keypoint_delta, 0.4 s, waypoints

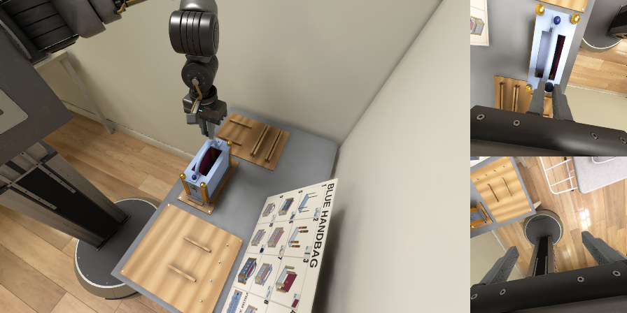R -400 278 4, 0 100 0, -53 0 -85, 110. L -73 495 439, 0 100 -1, -90 0 44, 14. Camera 735, 2 82 57, 100 -2 0

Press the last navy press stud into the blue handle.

R501500500499501499499500499 L529555546514501496490501509
